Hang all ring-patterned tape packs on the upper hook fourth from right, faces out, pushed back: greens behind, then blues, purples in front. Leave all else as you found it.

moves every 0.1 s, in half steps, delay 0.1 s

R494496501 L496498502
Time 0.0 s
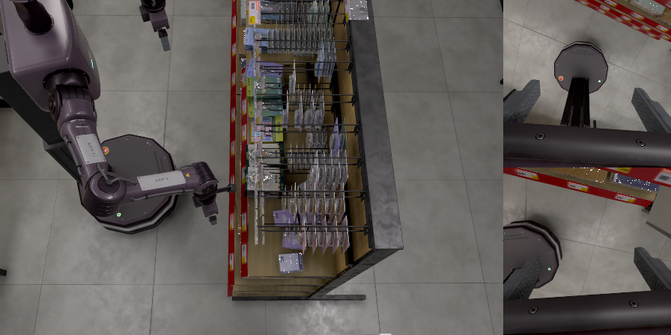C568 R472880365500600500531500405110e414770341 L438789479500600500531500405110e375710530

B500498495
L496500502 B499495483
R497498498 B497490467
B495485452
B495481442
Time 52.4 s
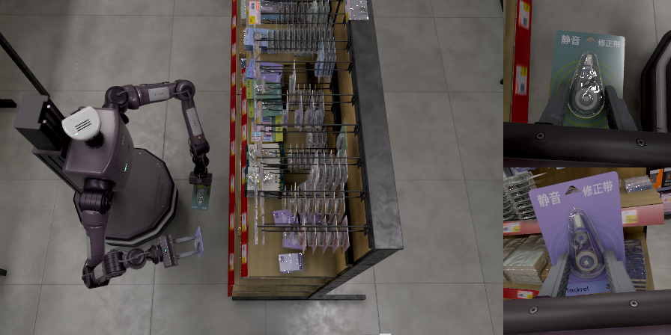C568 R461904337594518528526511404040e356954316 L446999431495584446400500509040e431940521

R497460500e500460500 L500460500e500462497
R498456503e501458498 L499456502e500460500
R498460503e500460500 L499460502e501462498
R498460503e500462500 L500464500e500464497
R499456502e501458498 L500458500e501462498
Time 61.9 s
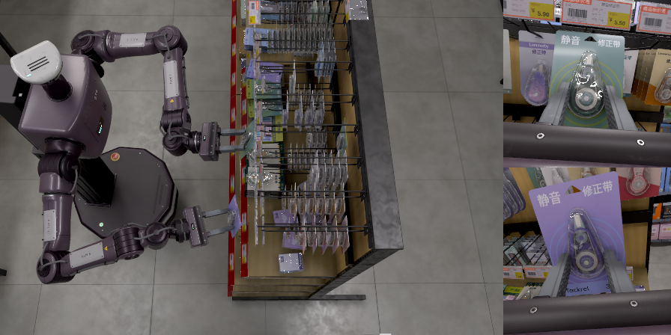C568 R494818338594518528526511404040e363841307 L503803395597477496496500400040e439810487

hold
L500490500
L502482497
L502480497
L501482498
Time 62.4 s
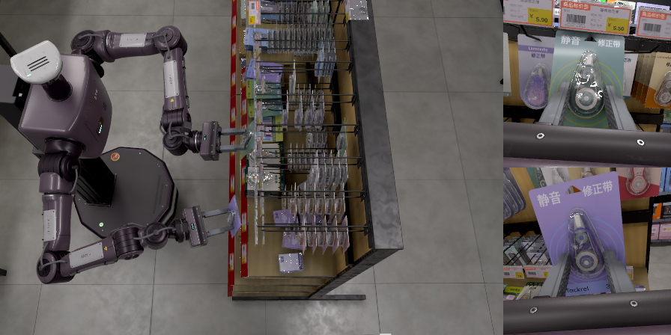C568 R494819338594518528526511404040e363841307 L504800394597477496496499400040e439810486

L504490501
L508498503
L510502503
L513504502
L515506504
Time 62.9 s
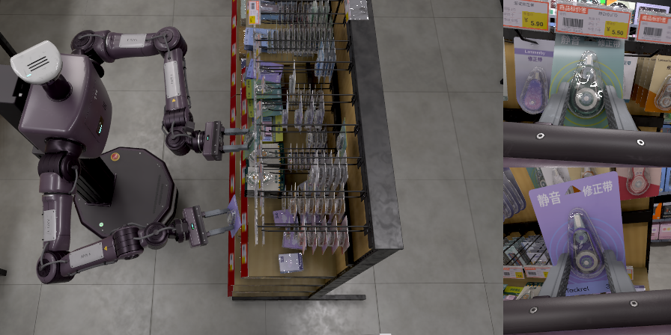C568 R494818338594518528526511404040e363841307 L508800393597477496496500400040e439810486

L513506502
L508502503
hold
hold
hold
L502500504499498494500
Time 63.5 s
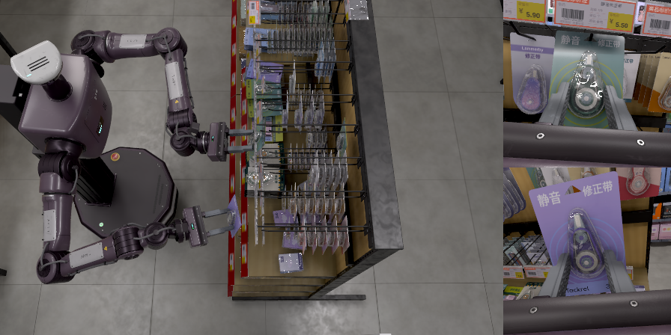C568 R494818338594518528526511404040e363841307 L510801393597477496496500400040e439811485

L506504505500498490500
L508504506500498487500
L508502506500498487500
L510502507500496487500
L511502506500496490500
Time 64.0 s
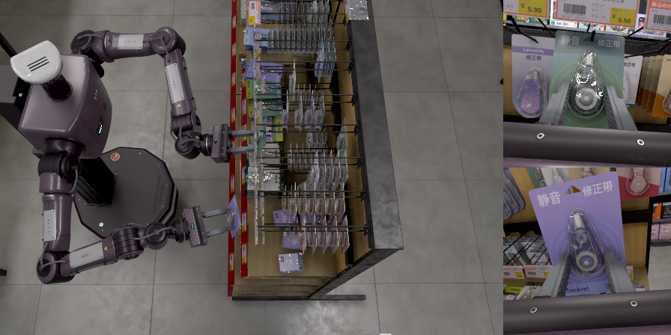C568 R494818338594518528526511404040e363841307 L513802394594467498498500400040e438806482

L514502505500496490500
L516500505498498489500
L519500504498498489500
L518498506498496489524
hold
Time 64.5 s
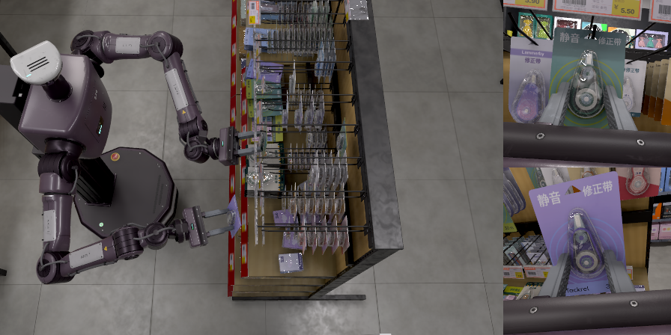C568 R494819338594518528526511404040e363841307 L517803394591458500500500400040e436804476

L501496506
hold
hold
R496500502 L496500502500500500500
L492502501
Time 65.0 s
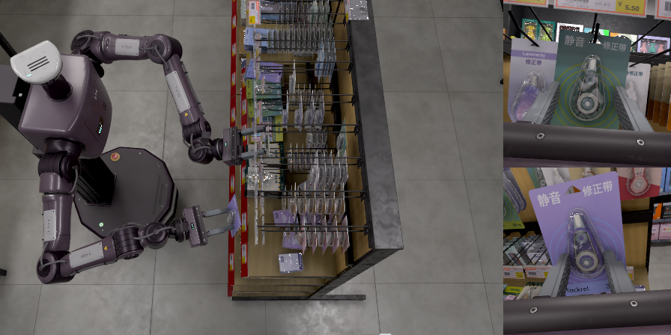C568 R494818338594518528526511404040e363841307 L518803395590456501501499400064e436805476

L469512502
L445526507500502503500
L437540525502504511500
L441550549503508520500
L460552567505512526500
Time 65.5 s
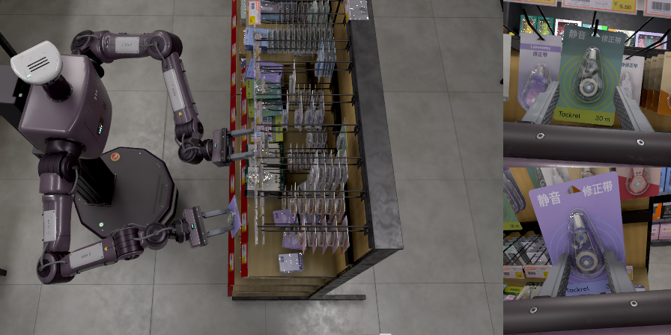C568 R494819338594518528526511404040e363841307 L507810397592462498499501400064e437802485

L477550575506514532500
L482550574507514535500
L481548573505514534500
L480550574505514534500e483606617
L481552576505516534500e467628608
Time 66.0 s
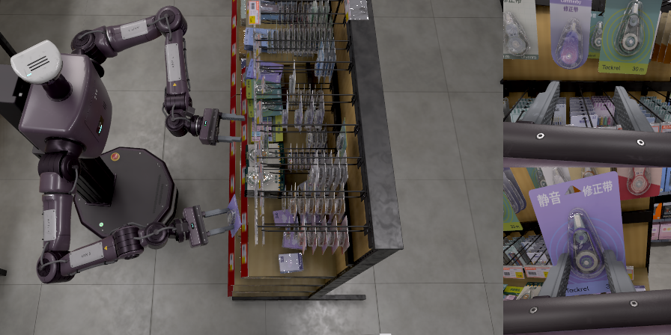C568 R494819338594518528526511404040e363841307 L501824417598492484484504401064e437821518

L484548578506514532500e457632585
L486546579505510531500e454616555
L488548583505508531500e454598538
L489552589506508532500e455574531
L490554597506506532500e457542538
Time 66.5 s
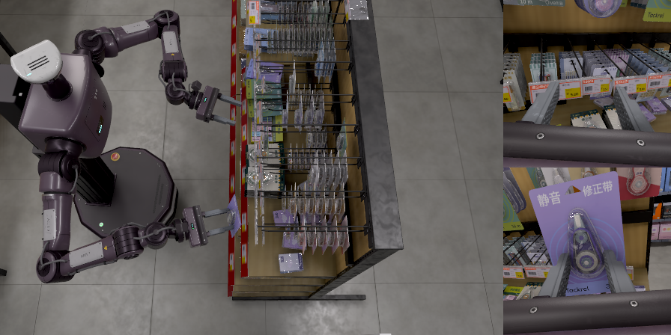C568 R494819338594518528526511404040e363841307 L497840441593526472471502404064e424850535

L494554602506502529500e456508549
L498552603504498528500
L500548600504498525500
L503546600505496524500
L506546602505494521500
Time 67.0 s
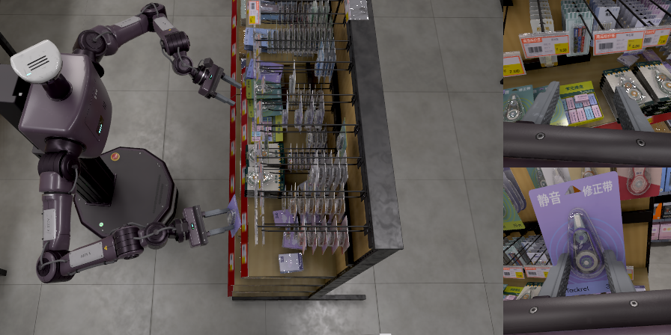C568 R494819338594518528526511404040e363841307 L496853466584547474471499404064e410849550

L509544602505494521500
L510544600506494519500
L510544600504492518500
L508548600504492518500
L506544602505492516500
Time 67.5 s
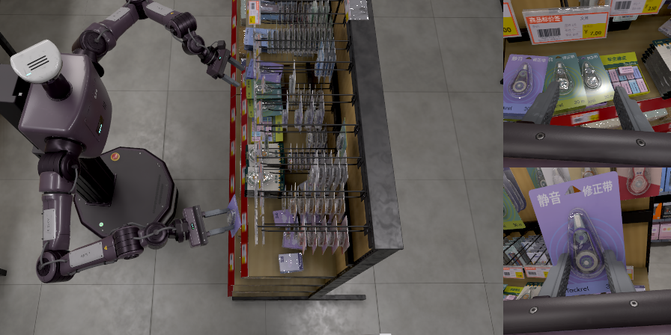C568 R494819338594518528526511404040e363841307 L500866494575564481477498403064e397844559

L506542602505492516500e478480513
L519542592505492516500
L538542573505494514500
L549540544503496510500
L554528518
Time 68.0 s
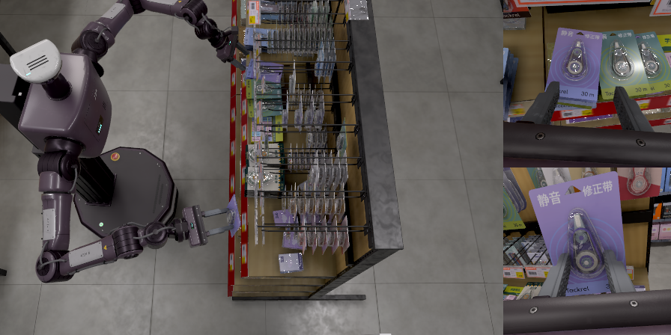C568 R494819338594518528526511404040e363841307 L508880518565575489483500401064e398844559

L536516502
hold
L497496500
hold
hold
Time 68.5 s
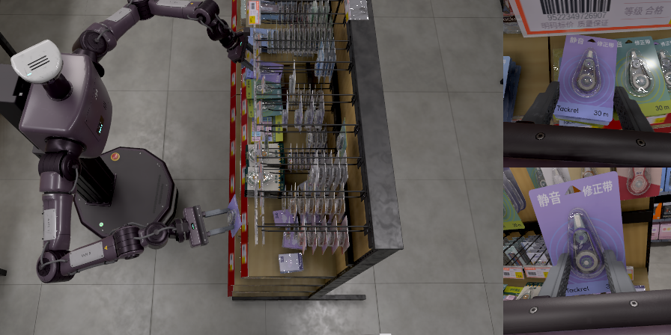C568 R494818338594518528526511404040e363841307 L513882518565575489484500401064e401846556

hold
hold
L500498497
hold
hold
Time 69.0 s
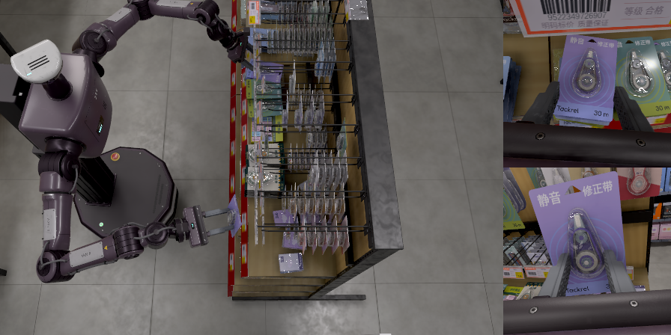C568 R494818338594518528526511404040e363841307 L513882518565575489484500401064e402846556

L512518501
L526536499
L528540496499500502500
L525534496
L520524497
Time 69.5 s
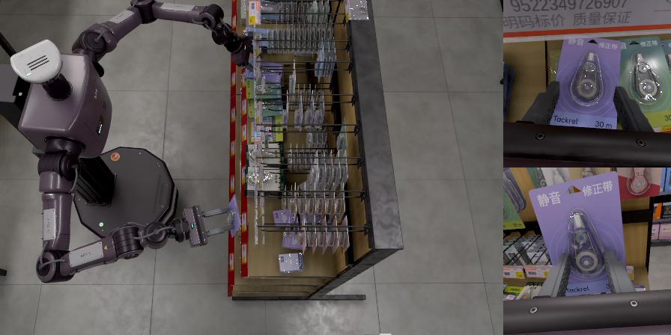C568 R494819338594518528526511404040e363841307 L520890517565576489484499401064e406849553

L511518498
L504510501
hold
hold
L498500499500500500469
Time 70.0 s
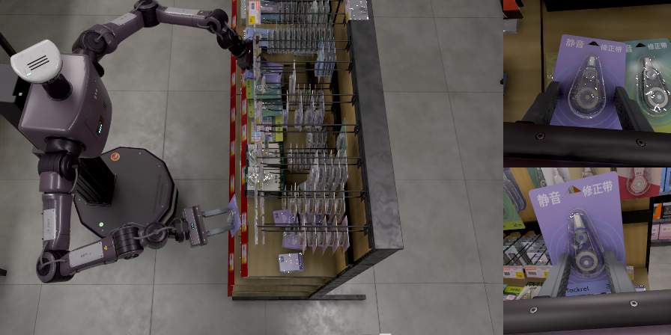C568 R494819338594518528526511404040e363841307 L521893517565575489484500401064e407851551

hold
hold
hold
hold
hold
L496496502
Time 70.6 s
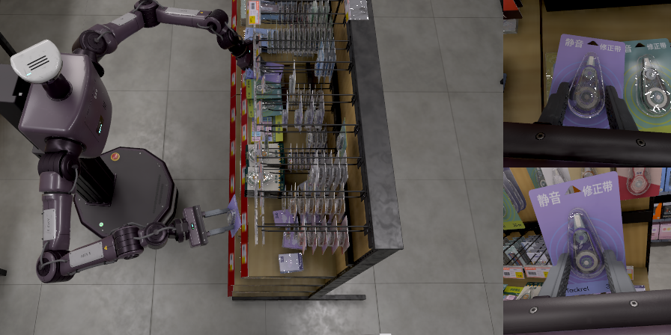C568 R494819338594518528526511404040e363841307 L521893517565575489484500401041e407851551

L490480503
L483460502
L475458504
L474468505
L483482502
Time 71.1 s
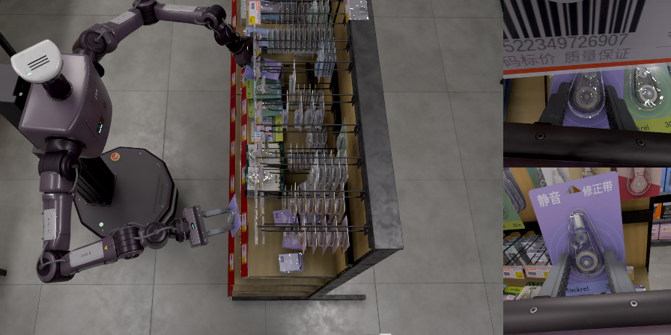C568 R494819338594518528526511404040e363841307 L518886517565575489484500401041e405848554

hold
hold
hold
L498496469500498500500
R494498501 L496496435500496500500
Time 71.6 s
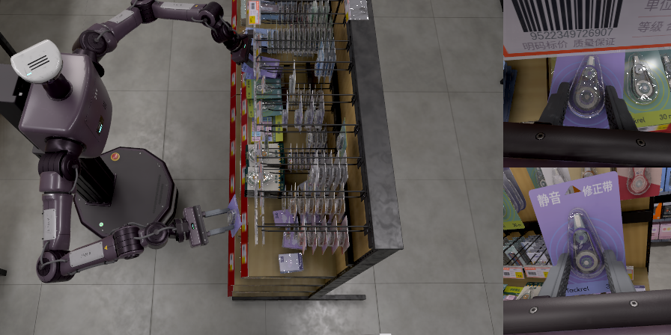C568 R494818339594518528526511404040e363841307 L517884515565576489484499401041e405848553

L496498412500494500500
L496496402500494500500e547510460
L496494398500494500500
L499492397501492498500
L499496397500492500500
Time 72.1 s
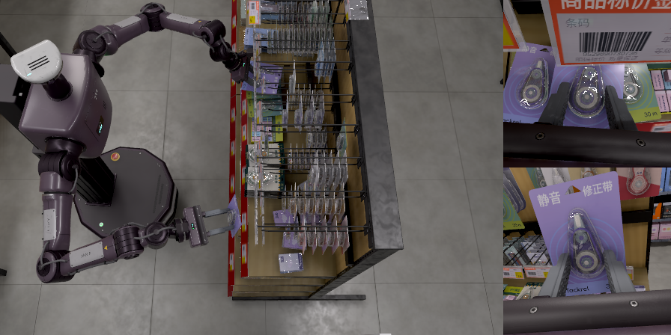C568 R494819338594518528526511404040e363841306 L516884491565576493490500401041e418852542

L499498397500494500500
L499496397500494500500
L499494397500492500500
L497496396498492499500
L496498398498492499500
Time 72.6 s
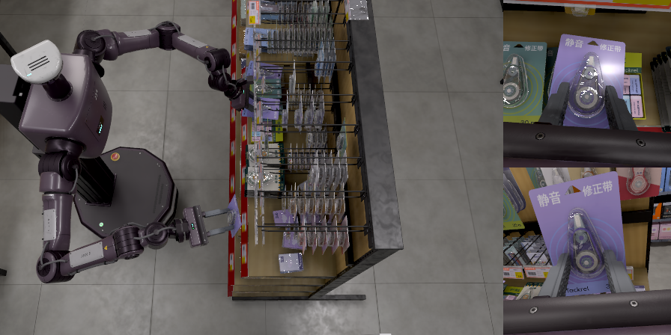C568 R494819338594518528526511404040e363841306 L516883462565576498497500400041e431853520

L497496396500494500500
L496496395500494500500
L495496396498492499500e522480404
L494496401498492499500e515476409
L495498419
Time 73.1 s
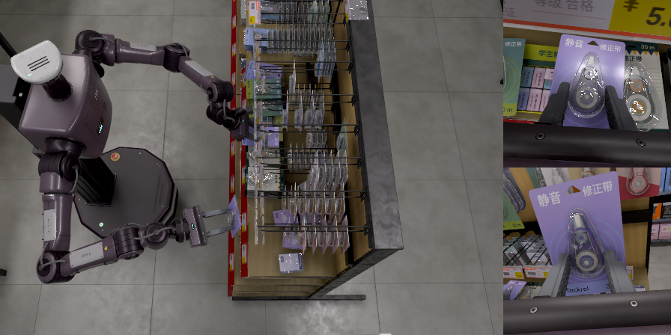C568 R494819338594518528526511404040e362840306 L516883430565576503505499400041e438849494

L499502442501498498500
L503512470500498500500
L504516491498498499523
L502512501498500499500
L498502503
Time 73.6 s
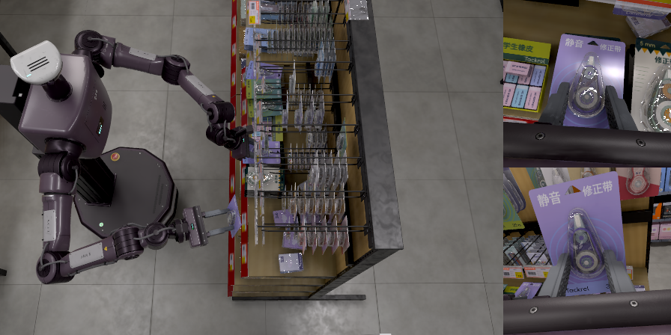C568 R494819338594518528526511404040e363840307 L517886421566575504507500400041e438848486

hold
hold
hold
L493494502
L478476503
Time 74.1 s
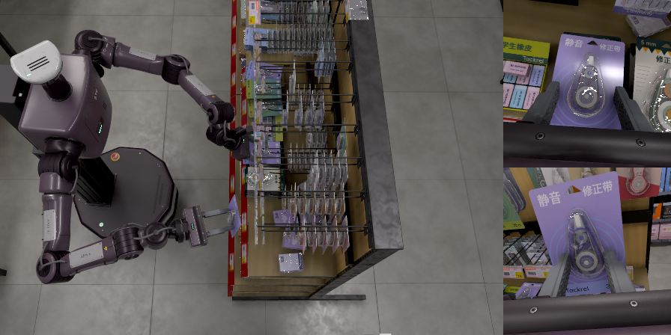C568 R494819338594518528526511404040e362840306 L517886421566575504507499400064e438849487

L460458503e489526477
L467464521e471568471
L485486544500500503500e463584483
L495498556500500503500e465570494
L496498562500500503500e468556499
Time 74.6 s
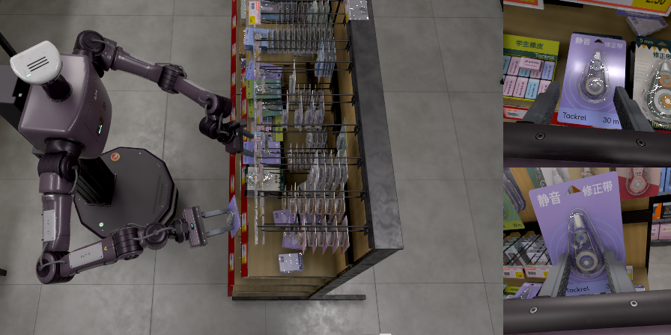C568 R494819338594518528526511404040e363840306 L511879427565576503506499400064e431864482

L498500580500502503500e468552509
L499502599500502503500e466550519
L499504606500502503500e466546519
L499504606500500503500e468538519
L499504606502500504500e471532519
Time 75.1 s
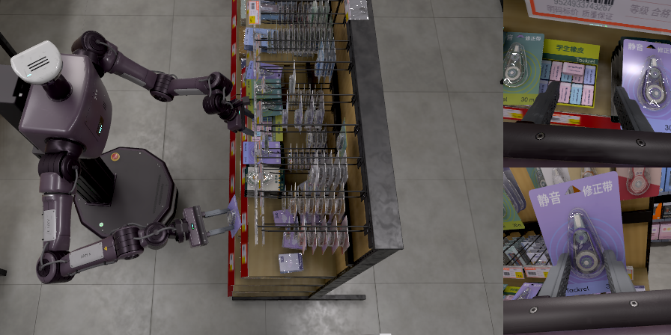C568 R494819338594518528526511404040e363841306 L512880451563578502504499400064e421879484

L498502603502502504500e474526515
L497504605500502503500e478522513
L497506608500502503500e483518512
L499506606500502503500e488512513
L500504597500502503500e496502512
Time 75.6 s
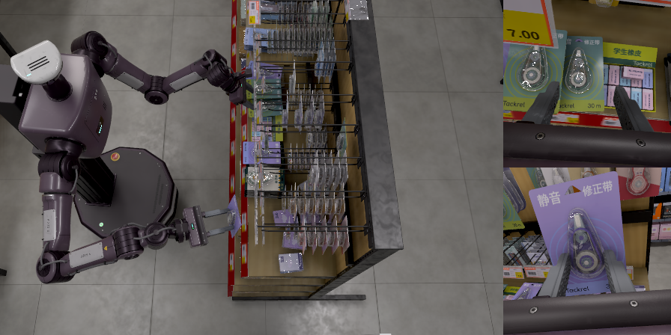C568 R494819338594518528526511404040e363841306 L512882480560580501502499400064e414885486

L500504580500502503500e504496511
L501500558e509494512
L500498530502500501500e506496512
L497498510
hold
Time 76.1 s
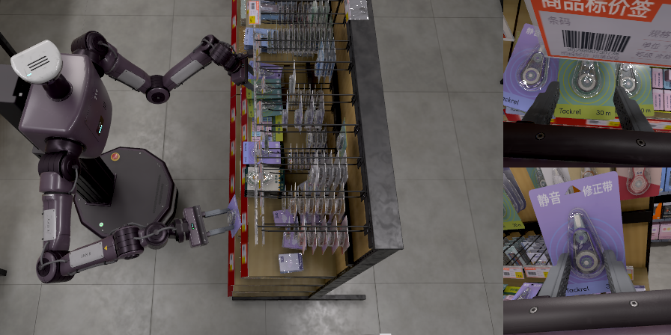C568 R494819338594518528526511404040e363841306 L513883496558582500501499400064e415884487

hold
L499498502
hold
L506510502
L517526500
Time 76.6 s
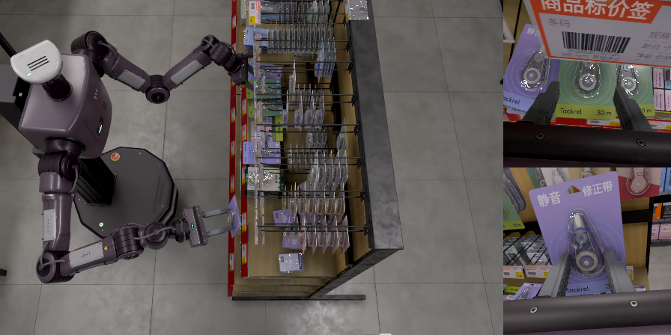C568 R494819338594518528526511404040e363841307 L513883496558582500501500400064e415884489

L523536499
L522534501
L518528503
L513520502
L507512500
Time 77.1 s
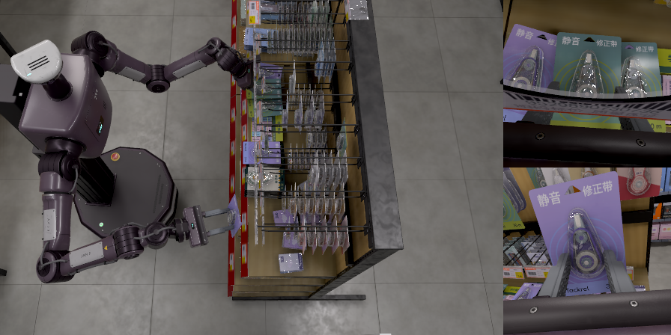C568 R494819338594518528526511404040e363841306 L519892495558582501501500400064e414885502

L502504501
hold
L498498503500500500469
hold
hold
hold
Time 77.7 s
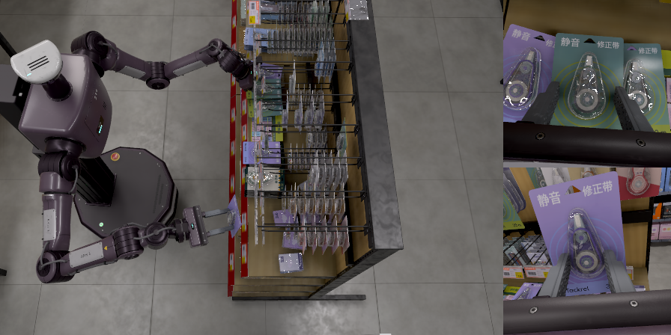C568 R494819338594518528526511404040e363841306 L520894495558582500501500400058e414885503

hold
hold
hold
L493484502
L486464502
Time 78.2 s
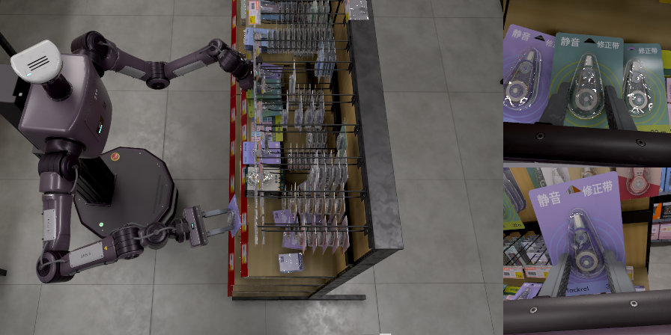C568 R494819338594518528526511404040e363841306 L520892496558582501501500400040e414884501

L479456502500500500504
L474462501
L480474500
hold
hold
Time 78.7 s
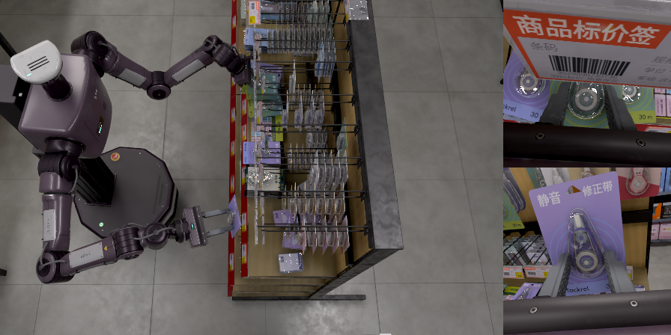C568 R494819338594518528526511404040e363841306 L516884495558582501501500400040e416884491

L498500503
hold
hold
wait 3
L495498504
hold
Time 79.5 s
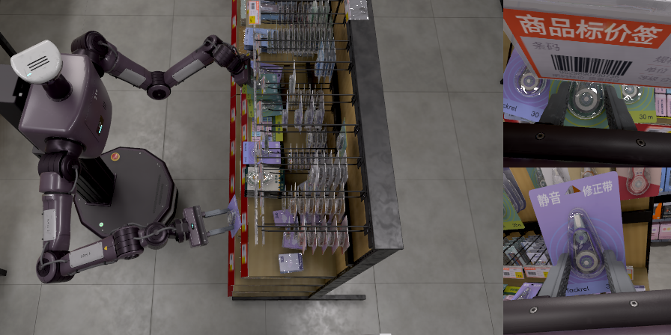C568 R494819338594518528526511404040e363841306 L516885495557582501501500400040e416884491

hold
hold
hold
Le492506507
Le484514505
Le482516507
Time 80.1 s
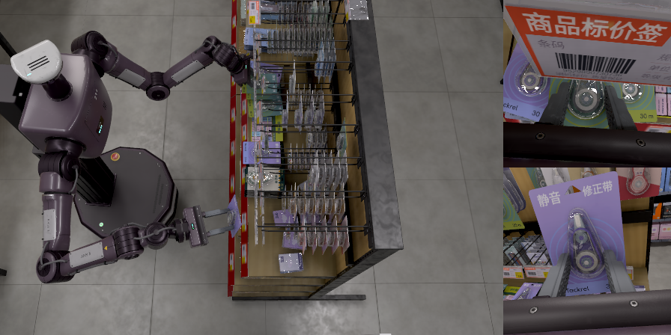C568 R494819338594518528526511404040e363841306 L515885496557582500501500400040e414885490

Le484514508
L498498503
Le487508508
hold
Le488508509
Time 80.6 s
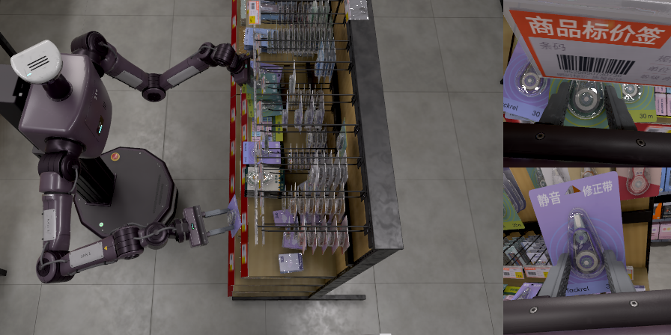C568 R494819338594518528526511404040e362840306 L515884496557582501501500400040e410888491

hold
hold
Le496504509
hold
hold
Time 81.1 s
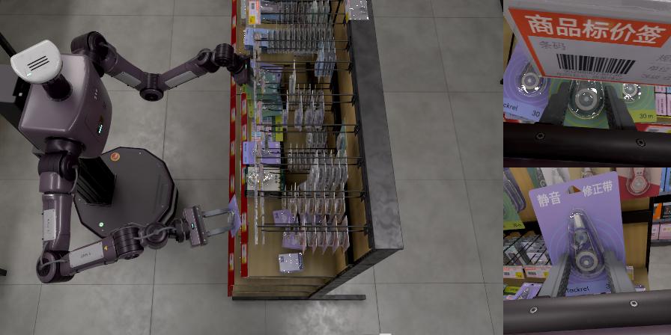C568 R494819338594518528526511404040e363841306 L515885496557582500501500400040e408890492

hold
Le507494508
hold
Le513490510
L487498498500500497500
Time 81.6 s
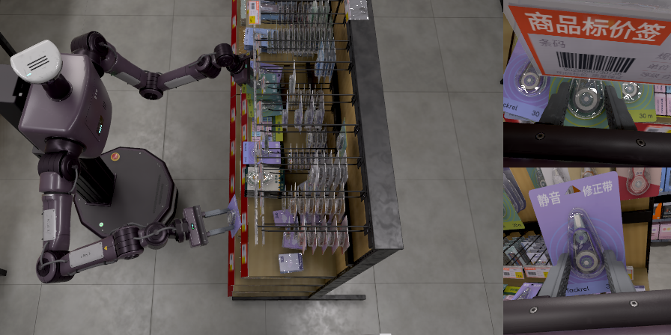C568 R494819338594518528526511404040e362841307 L515884495558581500501500400040e409889494

L460492487499504494500
L432486477500510493500e461526509
L415480470499514492500e450528513
L412474464498514489500e446526515
L416466455498516486500e447524508
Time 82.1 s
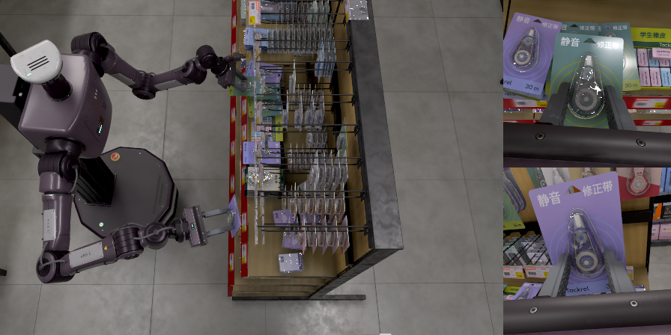C568 R494818338594518528526511404040e362840306 L495879487565576493490500400040e397895497

L429456442496518482500e455518494
L450446430494518478500e472512481
L471436421492518477500
L489432417493518475500
L499430417492516474500
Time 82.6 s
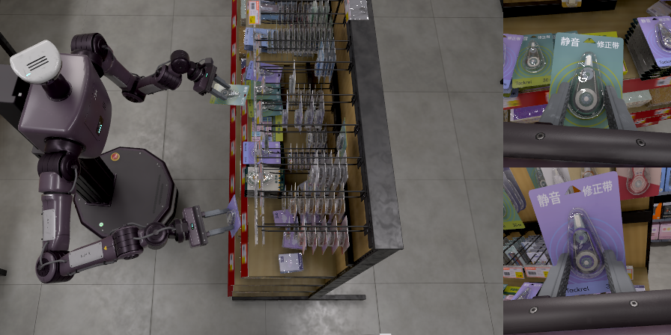C568 R494819338594518528526511404040e363840306 L486865469576562479475498403040e391898493

L502430417492514474500
L503428415493512472500
L504428414493508472500
L506430415493504470500
L509432417494500468500
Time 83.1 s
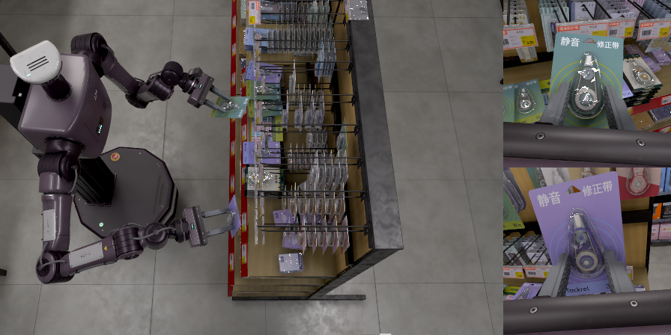C568 R494819338594518528526511404040e363840306 L488844442588536469466501406040e397896488

L510432416492496467500e564466518
L511434418491492468500e578450506
L511438421493488470500e578444483
L513444425494484468500
L514448428494484468500
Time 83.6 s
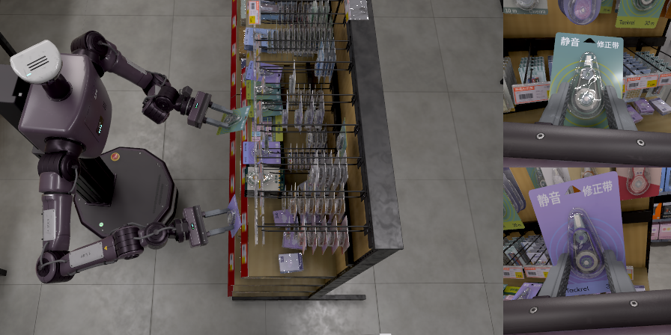C568 R494819338594518528526511404040e363840307 L493828419597505478477503403040e417882488

L514446431493484470500
L513446432493484470500
L513448432493482470500
L515446436493484472500
L523438445495490479500e520442443
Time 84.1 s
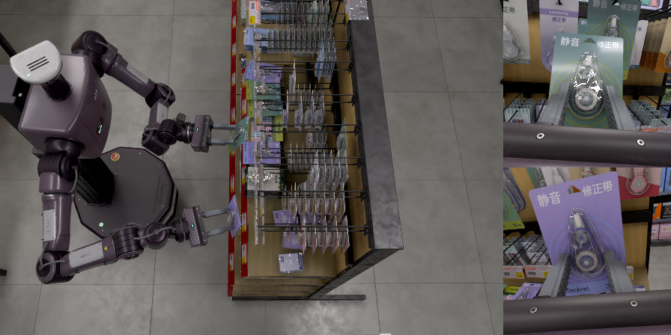C568 R494819338594518528526511404040e363840306 L497815402598480493493501400040e422871467

L529434457498494486500e528434459
L527444473e526440475
L520460487e520454490
L508480499
L500494503
